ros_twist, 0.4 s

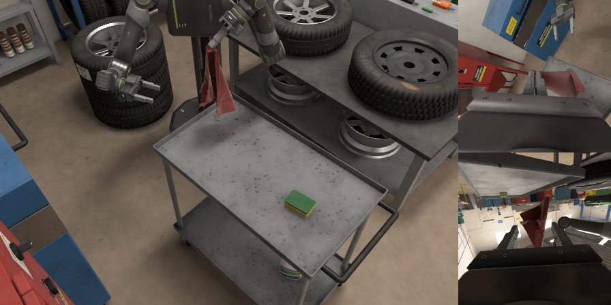R 567 -132 955, 17 97 -18, -98 18 0, 70. L 595 126 1212, 39 -68 -62, -74 16 -65, 2. Camera 1772 280 2001, -65 -6 -76, -6 100 -3

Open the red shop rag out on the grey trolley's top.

right_twist: {linear: {x: 0.000, y: 0.000, z: 0.000}, angular: {x: 0.00, y: 0.00, z: 0.00}}
right_gripper: {position: 0.070}
left_twist: {linear: {x: 0.000, y: 0.006, z: 0.000}, angular: {x: 0.21, y: -0.37, z: -0.36}}
left_gripper: {position: 0.004}
